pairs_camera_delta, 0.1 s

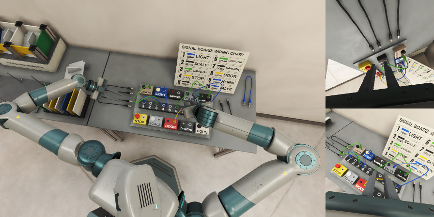R 136 -27 957, -15 -23 96, 97 -24 9, 24. L -265 -67 1135, 75 32 58, 32 -94 10, 28. Base. Camera 1157, 0 -35 -94

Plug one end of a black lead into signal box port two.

R: position x=+0 y=+0 z=+0 | L: position x=-5 y=+5 z=+8 rotation rx=-5.1 ry=-0.4 rz=-4.1 | base forward=+0 left=+0 turn_left=+0.0
